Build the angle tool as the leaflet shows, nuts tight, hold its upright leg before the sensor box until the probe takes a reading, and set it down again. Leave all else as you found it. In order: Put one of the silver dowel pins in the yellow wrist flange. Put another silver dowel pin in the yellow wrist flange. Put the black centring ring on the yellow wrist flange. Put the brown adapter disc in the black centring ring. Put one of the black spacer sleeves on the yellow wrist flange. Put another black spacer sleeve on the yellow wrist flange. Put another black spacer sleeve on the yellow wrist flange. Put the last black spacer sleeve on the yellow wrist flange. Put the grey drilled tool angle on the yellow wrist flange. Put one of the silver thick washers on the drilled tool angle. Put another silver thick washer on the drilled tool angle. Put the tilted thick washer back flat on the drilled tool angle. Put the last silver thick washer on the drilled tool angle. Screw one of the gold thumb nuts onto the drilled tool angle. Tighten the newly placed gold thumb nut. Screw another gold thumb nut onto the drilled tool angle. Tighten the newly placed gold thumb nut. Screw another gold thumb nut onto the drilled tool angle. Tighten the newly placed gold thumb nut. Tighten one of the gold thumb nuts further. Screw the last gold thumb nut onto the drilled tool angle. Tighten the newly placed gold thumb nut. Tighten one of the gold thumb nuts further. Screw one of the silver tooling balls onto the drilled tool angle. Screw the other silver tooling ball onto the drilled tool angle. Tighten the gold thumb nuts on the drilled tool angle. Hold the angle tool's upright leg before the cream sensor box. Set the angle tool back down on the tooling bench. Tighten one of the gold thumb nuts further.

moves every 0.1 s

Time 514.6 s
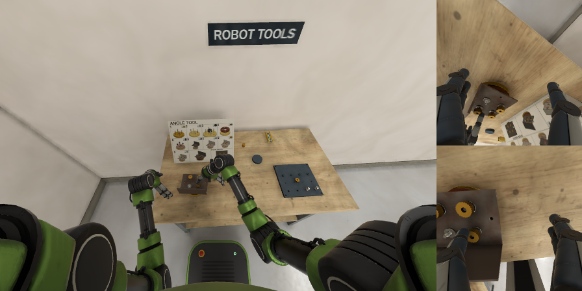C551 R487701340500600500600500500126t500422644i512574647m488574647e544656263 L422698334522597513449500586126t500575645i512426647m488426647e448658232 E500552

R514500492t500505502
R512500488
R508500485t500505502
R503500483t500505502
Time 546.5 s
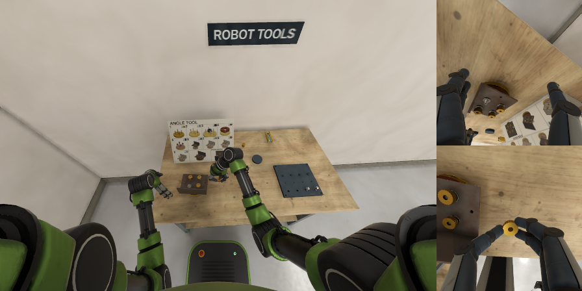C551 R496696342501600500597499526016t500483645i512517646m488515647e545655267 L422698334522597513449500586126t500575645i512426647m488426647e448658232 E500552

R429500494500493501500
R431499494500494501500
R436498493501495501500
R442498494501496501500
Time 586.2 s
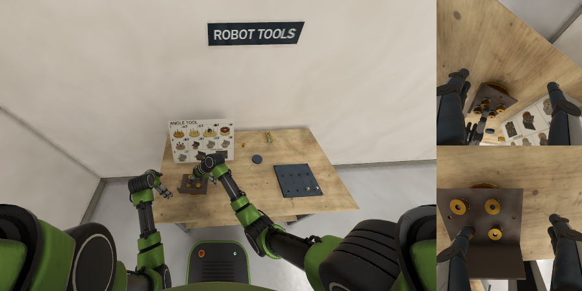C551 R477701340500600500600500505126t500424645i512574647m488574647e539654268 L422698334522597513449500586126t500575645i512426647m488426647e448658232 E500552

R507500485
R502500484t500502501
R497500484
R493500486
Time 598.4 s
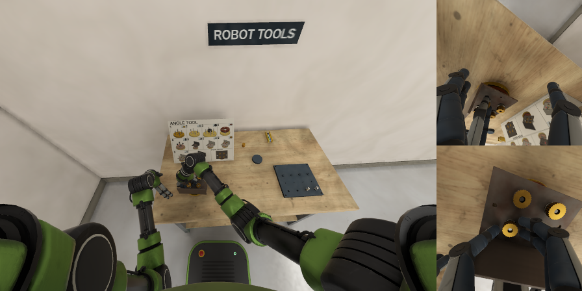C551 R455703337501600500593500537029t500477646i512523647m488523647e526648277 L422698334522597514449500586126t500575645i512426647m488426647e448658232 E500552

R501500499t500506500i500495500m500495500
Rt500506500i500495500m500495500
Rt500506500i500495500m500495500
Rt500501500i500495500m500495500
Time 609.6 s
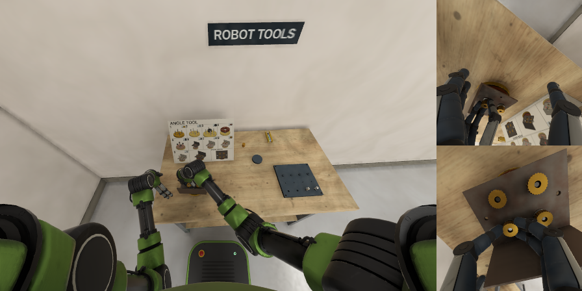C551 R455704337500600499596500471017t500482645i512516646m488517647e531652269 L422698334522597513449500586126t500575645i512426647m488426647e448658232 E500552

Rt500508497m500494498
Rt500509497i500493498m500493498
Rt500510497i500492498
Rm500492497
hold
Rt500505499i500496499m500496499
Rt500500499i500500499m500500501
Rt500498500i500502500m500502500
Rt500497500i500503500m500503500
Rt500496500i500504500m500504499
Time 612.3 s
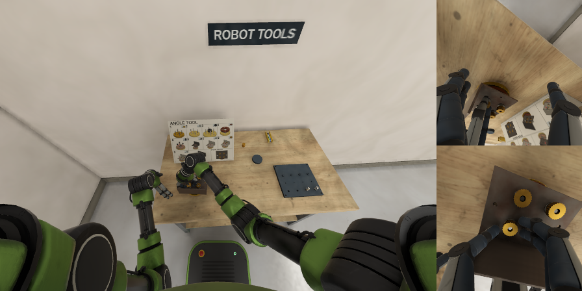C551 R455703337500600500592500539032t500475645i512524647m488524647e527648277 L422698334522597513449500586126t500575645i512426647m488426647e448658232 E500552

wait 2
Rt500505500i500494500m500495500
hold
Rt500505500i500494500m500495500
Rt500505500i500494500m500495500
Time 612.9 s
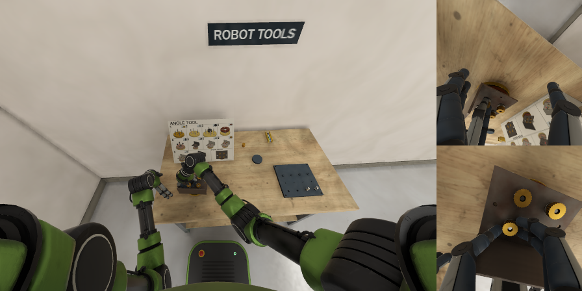C551 R455703337500600500592500539022t500480645i512519647m488520647e527648277 L422698334522597513449500586126t500575645i512426647m488426647e448658232 E500552

Rt500505500i500494500m500495500
Rt500499500i500499499m500495500
Rt500501500i500497499m500499500
Rt500505498i500494498m500497499
R501499499500502500500t500510497i500492498m500495498
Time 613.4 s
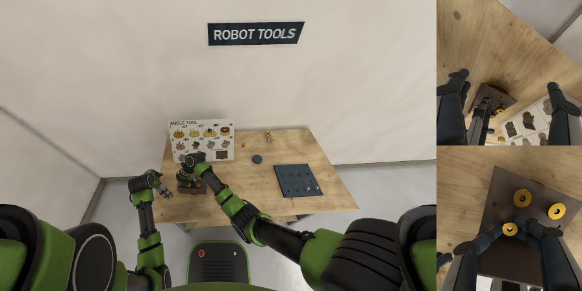C551 R455703337500600500592500539019t500481646i512517647m488516647e526648277 L422698334522597513449500586126t500575645i512426647m488426647e448658232 E500552

R501500499500506500500t500509497
R501500500500513500500
R502499500500520500500
R502499500500527501500
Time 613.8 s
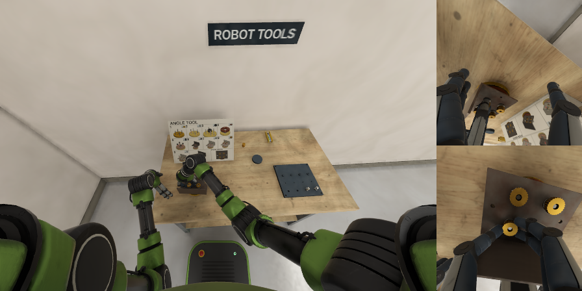C551 R455703337501600500597499525017t500482645i512516647m488516647e527649276 L422698334522597514449500586126t500575645i512426647m488426647e448658232 E500552

R502499501500534501500
R501499501501536500500i500492497m500495498
R501499501501535500500t500510497m500494498
R501500501501530500500t500511496i500491497
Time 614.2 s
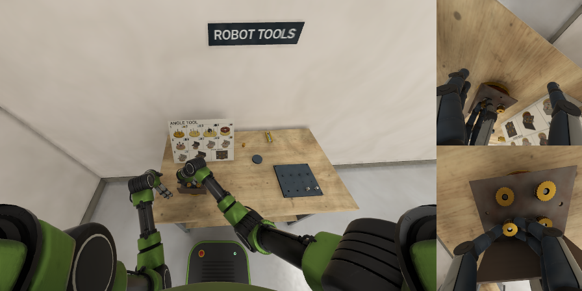C551 R455703337501600500599499488017t500482645i512516647m488515646e530651271 L422698335522597514449500586126t500575645i512426647m488426647e448658232 E500552

R501500500501524501500i500492497
R501500501500517500500
hold
R501499500500504500500
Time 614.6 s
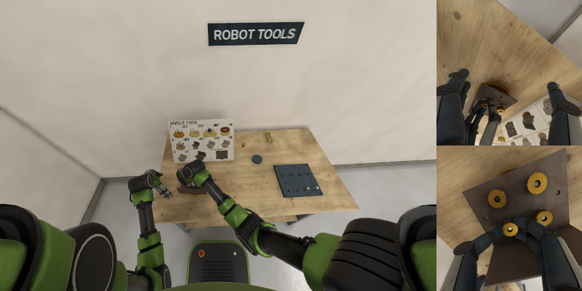C551 R455703338500600499596499471016t500482645i512516647m488516646e531652269 L422698335522597514449500586126t500575645i512426647m488426647e448658232 E500552

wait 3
Rt500505499i500496499m500497499
Rt500501500i500499500m500499500
Rt500499500i500501500m500501500
Rt500497500i500503500m500503500
Rt500496500i500504500m500504500
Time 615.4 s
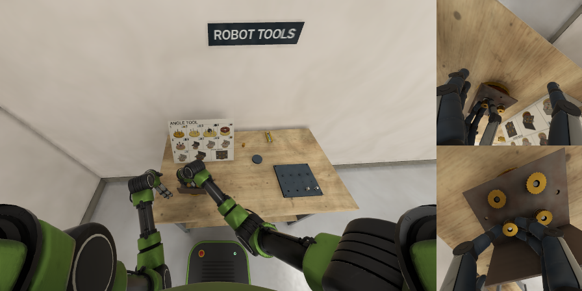C551 R455703337500600500595500470019t500481646i512518647m488517647e531652269 L422698335522597514449500586126t500575645i512426647m488426647e448658232 E500552

Rt500494500i500507500m500507500
Rt500496500i500505500
hold
hold
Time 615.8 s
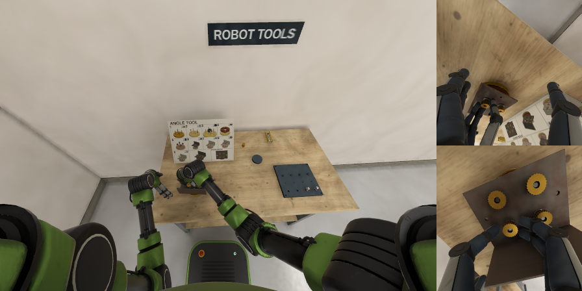C551 R455703338500600500595500470032t500475646i512524647m488524647e531652269 L422698334522597513449500586126t500575645i512426647m488426647e448658232 E500552

hold
R501500499500497500500
R501500499500491500500
R501499499500481500500
R501499499500470500500
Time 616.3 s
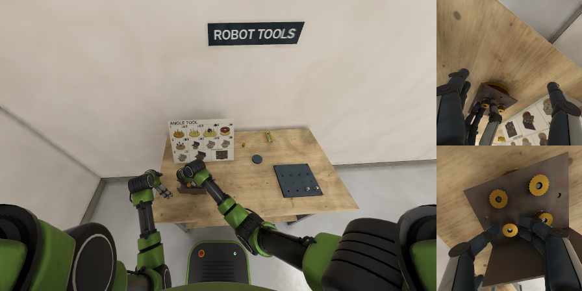C551 R455704337500600500597500477032t500475646i512524647m488524647e530652270 L422698334522597513449500586126t500575645i512426647m488426647e448658232 E500552

R501499499500462500500
R500499499500458501500
R500499498500460501500
R500498498500467501500
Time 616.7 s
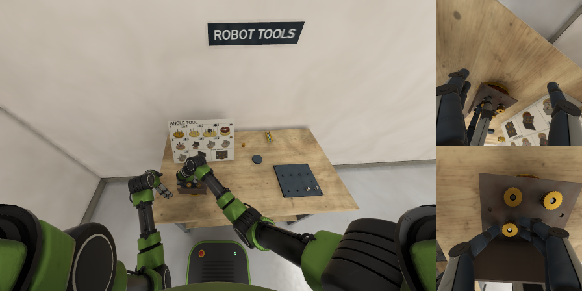C551 R455704337501600500599499514032t500475646i512524647m488524647e528649274 L422698334522597514449500586126t500575645i512426647m488426647e448658232 E500552

R501498498500477500500
R501498499500487500500
hold
hold
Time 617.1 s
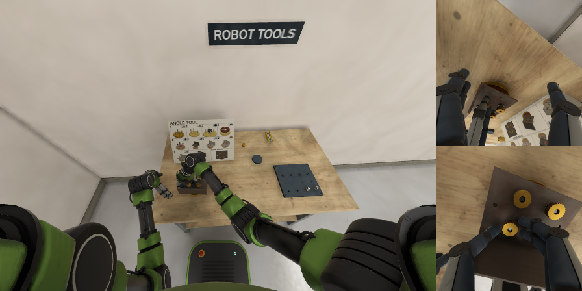C551 R455703337500600500592500539032t500475646i512524647m488524647e527648277 L422698334522597514449500586126t500575645i512426647m488426647e448658232 E500552

hold
hold
Rt500506500i500493500m500495500
hold
Rt500506500i500493499m500495500
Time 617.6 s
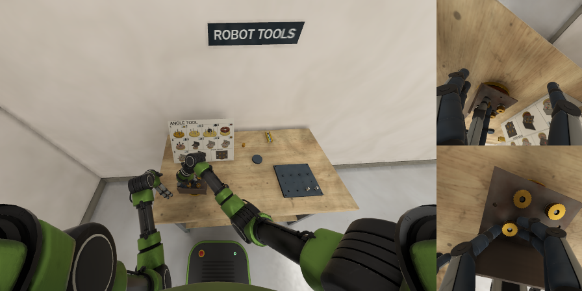C551 R455703337500600500592500539024t500479646i512520647m488521647e527648277 L422698334522597513449500586126t500575645i512426647m488426647e448658232 E500552

Rt500506500i500493499m500494500
Rt500501500i500494500m500495500
Ri500499500m500494500
Rt500505498i500497499m500498499
Rt500509497i500495498m500497498
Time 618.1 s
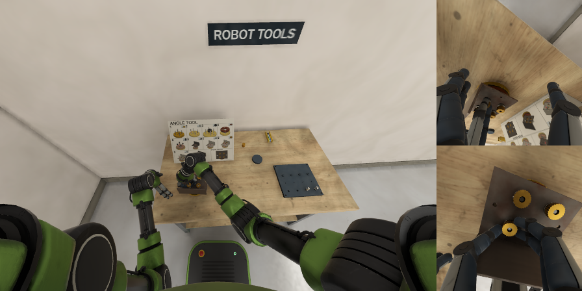C551 R455703337500600500592500539019t500480646i512516647m488516647e526648277 L422698334522597513449500586126t500575645i512426647m488426647e448658232 E500552

R500500499500502500500t500512496i500493497m500495497
R500500499500506500500t500509497i500494498m500495498
R501499499500513500500
R501499500500520500500
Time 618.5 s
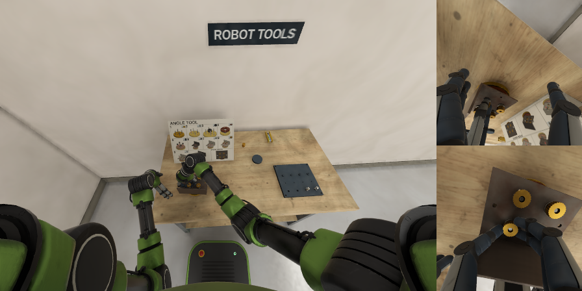C551 R455703337501600500594499534017t500482646i512516647m488517646e527648277 L422698334522597514449500586126t500575645i512426647m488426647e448658232 E500552

R501499500500527500500
R501499500500534500500
R502499500500536501500
R501499500501535501500t500509497i500493497m500494498
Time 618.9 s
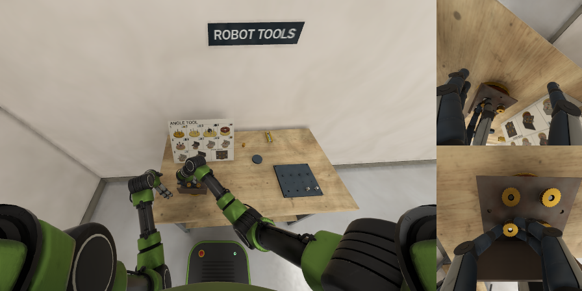C551 R455703337501600499600499502017t500482646i512516647m488517646e529650273 L422698334522597513449500586126t500575645i512426647m488426647e448658232 E500552

R501499500501530501500
R501499499501524500500t500510497i500493497m500493498
R501499499501516500500
R501499499500509500500
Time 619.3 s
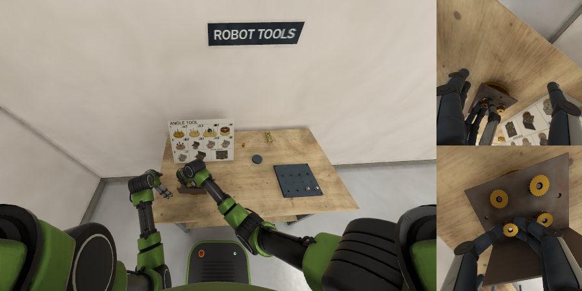C551 R455703338500600500596500473017t500483646i512516646m488517646e531652269 L422698334522597513449500586126t500575645i512426647m488426647e448658232 E500552

Rt500510496i500492497
Rm500492497
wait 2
Rt500505499i500496499m500496499
Rt500501500i500500501m500500501
Rt500499500i500502500m500502500
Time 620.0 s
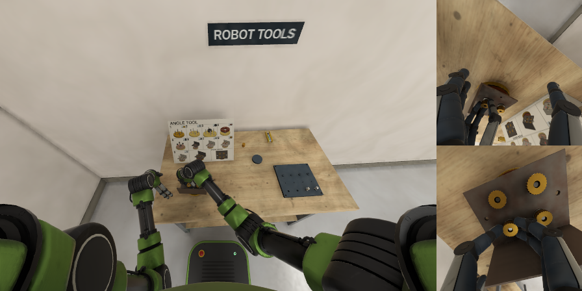C551 R455703338500600500595500470019t500482646i512517647m488518647e531652269 L422698334522597514449500586126t500575645i512426647m488426647e448658232 E500552

R501499500t500498500i500503500m500503500
Rt500496499i500504499m500504499
Rt500494500i500506500m500506500
R501499499t500495500i500505500m500504500
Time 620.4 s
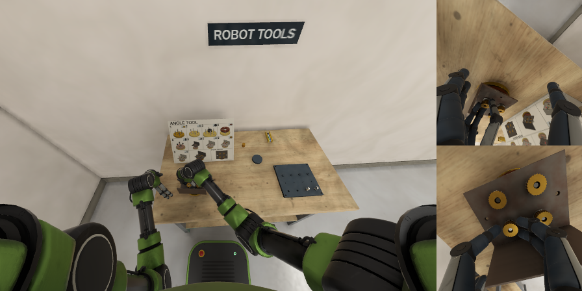C551 R455703338500600500595500470028t500477646i512522647m488523647e531652269 L422698334522597513449500586126t500575645i512426647m488426647e448658232 E500552

hold
hold
hold
R501499499500497500500
R500499499501491500500
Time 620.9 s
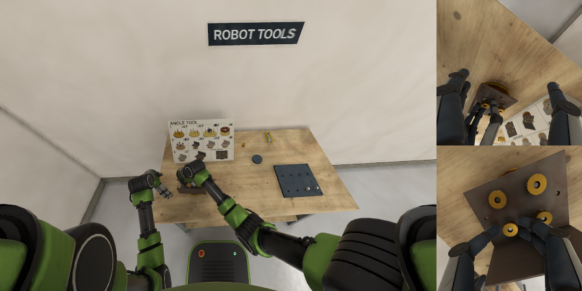C551 R455703338500600500596500471032t500475646i512524647m488524647e531652269 L422698334522597514449500586126t500575645i512426647m488426647e448658232 E500552

R500499499500481500500
R500500498500471500500
R501499498500462500500
R501499498500458501500
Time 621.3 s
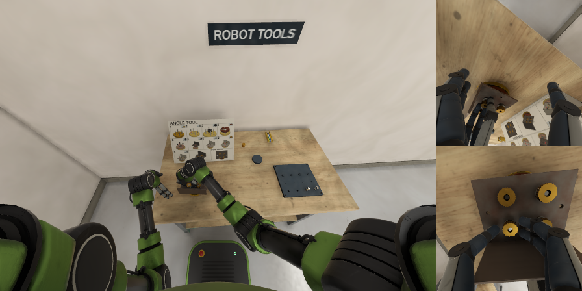C551 R455703337501600500600499502032t500475646i512524647m488524647e529651272 L422698334522597514449500586126t500575645i512426647m488426647e448658232 E500552

R500498498500460501500
R500499498500467501500
R501499498500477500500
R501499499499487500500
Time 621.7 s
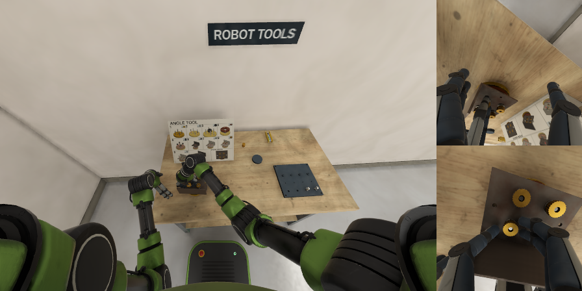C551 R455703337500600501593500536032t500475646i512524647m488524647e527648276 L422698334522597513449500586126t500575645i512426647m488426647e448658232 E500552

hold
R501499499
hold
hold
Rt500506500i500494500m500495500
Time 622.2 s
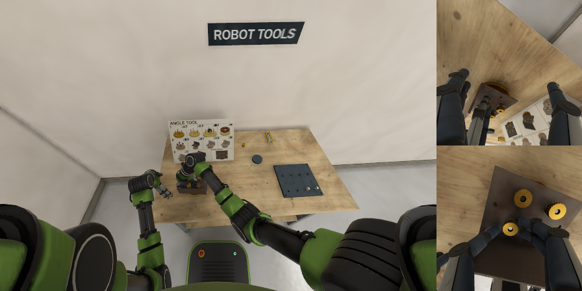C551 R455703337500600500592500539032t500475646i512524647m488524647e526648277 L422698334522597513449500586126t500575645i512426647m488426647e448658232 E500552

hold
Rt500506500m500495500
Rt500506500i500494500m500495500
Rt500506500i500494500m500495500
Rt500501500i500499500m500498500
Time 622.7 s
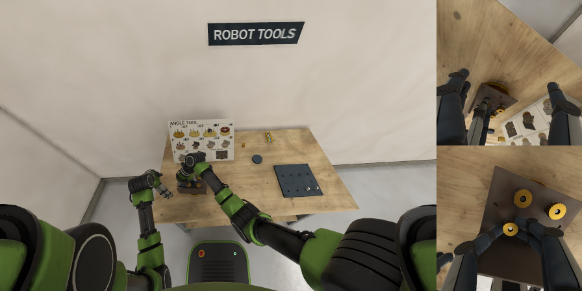C551 R455703337500600500592500539018t500482646i512517648m488518647e526648277 L422698334522597513449500586126t500575645i512426647m488426647e448658232 E500552

Rt500504498i500497498m500497499
Rt500508496i500494497m500495497
R501499499501502500500t500511496i500491497m500492497
R501499500501506500500t500510496
R501499500501513500500m500493498
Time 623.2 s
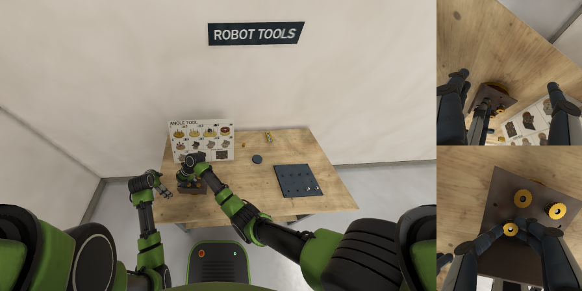C551 R455703337500600500593500537017t500483645i512517647m488517646e527648277 L422698334522597513449500586126t500575645i512426647m488426647e448658232 E500552

R501499500500520500500
R501499500500527500500
R502499500500533501500
R502499500500536501500
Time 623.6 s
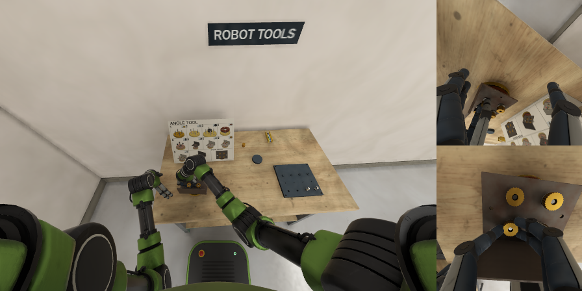C551 R455703337501600500599499517017t500483645i512517647m488517646e528650274 L422698334522597514449500586126t500575645i512426647m488426647e448658232 E500552

R502498500501535501500
R501498500501530500500
R501498501501524500500
R501499501500516500500
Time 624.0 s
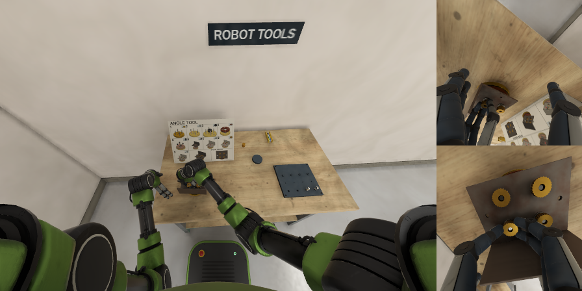C551 R455703337500600500597500478017t500483645i512516647m488517646e531652270 L422698334522597513449500586126t500575645i512426647m488426647e448658232 E500552

hold
R502499500500504500500
hold
hold
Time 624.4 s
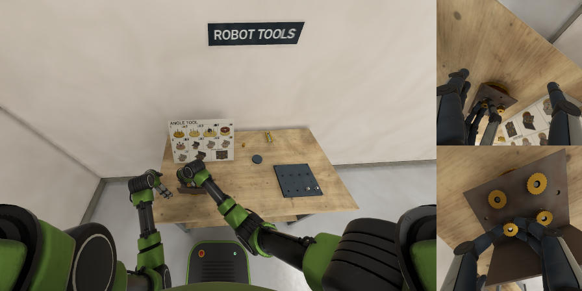C551 R455703338500600499595500470017t500483645i512516647m488517646e531652269 L422698335522597514449500586126t500575645i512426647m488426647e448658232 E500552

hold
Rt500507497i500495498m500495498
R501499500t500503499i500498499m500498499
Rt500499500i500501500m500501500
Rt500498500i500502500m500502500
Rt500497500i500503500m500503500
R501500499t500496500i500504500m500504500
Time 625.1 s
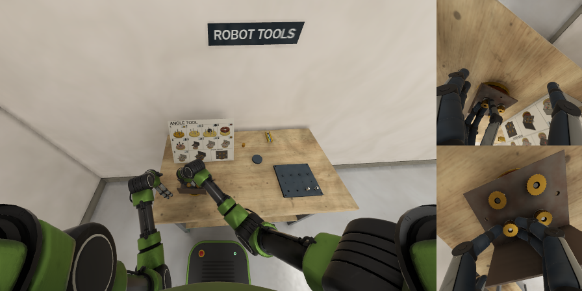C551 R455703338500600499595500470023t500480645i512519647m488520647e530652269 L422698334522597513449500586126t500575645i512426647m488426647e448658232 E500552

Rt500495500i500506500m500505500
hold
Rm500502500
hold
R501499499501499500500
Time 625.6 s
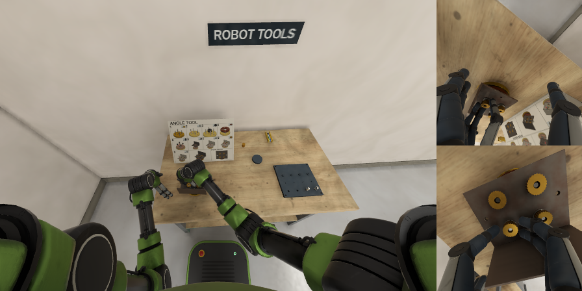C551 R455703338500600499595500470031t500475645i512524647m488524647e531652269 L422698334522597514449500586126t500575645i512426647m488426647e448658232 E500552

R501499499501494500500
R501499498500487500500
R501499498500476500500
R500500498500466500500
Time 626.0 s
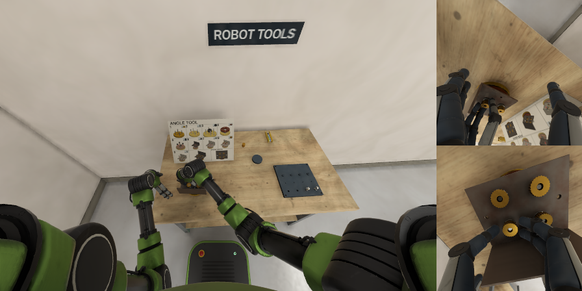C551 R455703338501600500597499477032t500475645i512524647m488524647e530652270 L422698334522597514449500586126t500575645i512426647m488426647e448658232 E500552

R500500498500459501500
R500499498500457501500
R501499498499463501500
R501498499500471500500
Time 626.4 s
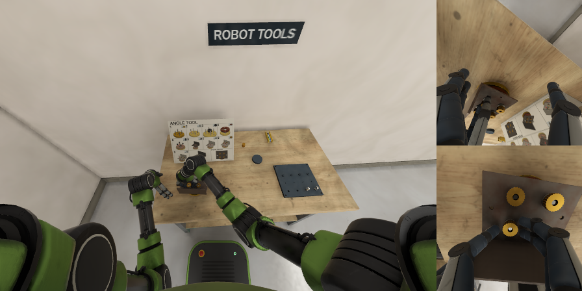C551 R455704337500600500597500524032t500475645i512524647m488524647e528649275 L422698334522597513449500586126t500575645i512426647m488426647e448658232 E500552

R501499499499482500500
R501499499500491500500
R501499499
hold
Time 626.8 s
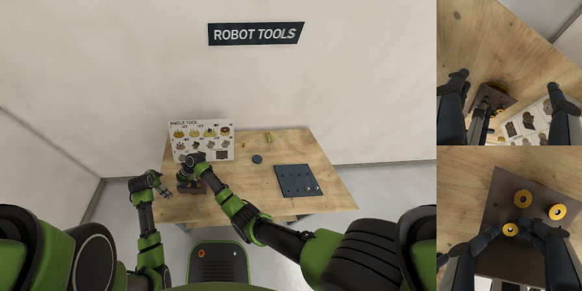C551 R455703337500600500592500539032t500475645i512524647m488524647e527648277 L422698334522597513449500586126t500575645i512426647m488426647e448658232 E500552

hold
Rt500504500i500495500m500496500
Rt500505500m500495500
Ri500495500m500495500
Rt500505500i500495500m500495500
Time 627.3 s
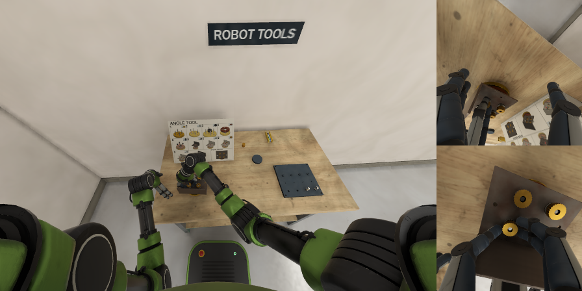C551 R455703337500600500592500539023t500479645i512520647m488520647e527648277 L422698334522597513449500586126t500575645i512426647m488426647e448658232 E500552

Rt500505500i500495500m500495500
Rt500502500i500495500m500495500
Ri500498499m500499499
Rt500505498i500496498m500496498
R501500499500501500500t500509496i500493497m500494497
R501499499500504500500t500510496i500492497m500493498
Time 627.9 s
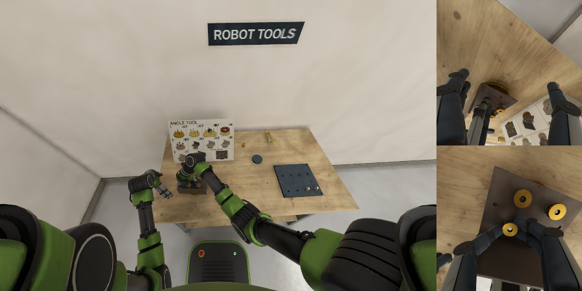C551 R455703337500600500592500539017t500482645i512517647m488516646e526648277 L422698334522597513449500586126t500575645i512426647m488426647e448658232 E500552

R501499499500509500500
R501499500500517500500
R501499500500524500500
R502499500500531500500
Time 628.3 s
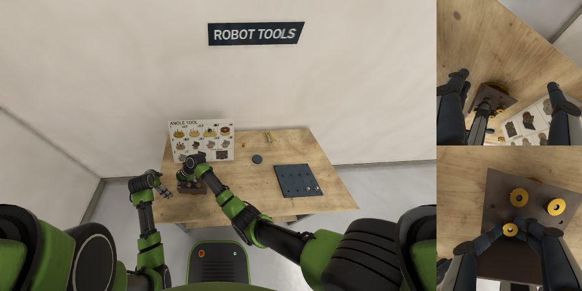C551 R455704337501600500596500529017t500482645i512516646m488516646e528649275 L422698334522597513449500586126t500575645i512426647m488426647e448658232 E500552

R502499500500535500500
R502499500501536501500
R502499500501533501500
R501499500501527501500
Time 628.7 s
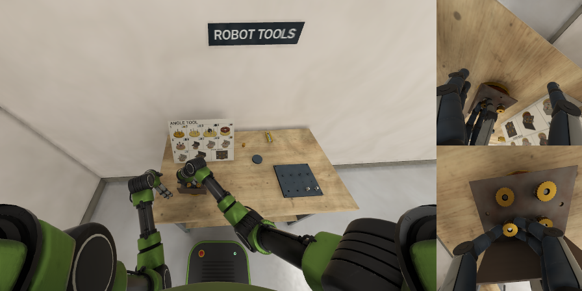C551 R455704337500600500599500488017t500482645i512516646m488516646e530651271 L422698334522597513449500586126t500575645i512426647m488426647e448658232 E500552

R501499500501520500500
R501499500500512500500
hold
hold
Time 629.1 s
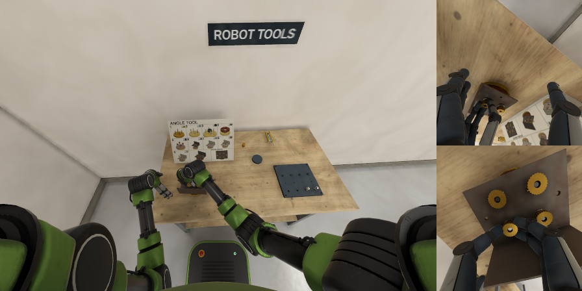C551 R455704338500600499596500471017t500482645i512516646m488516646e531652269 L422698335522597514449500586126t500575645i512426647m488426647e448658232 E500552

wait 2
Rt500505499i500497499m500497499
Rt500501500i500499500m500499500
Rt500498500i500502500m500502500
Rt500497500i500503500m500503500
Rt500496500i500504500m500504500
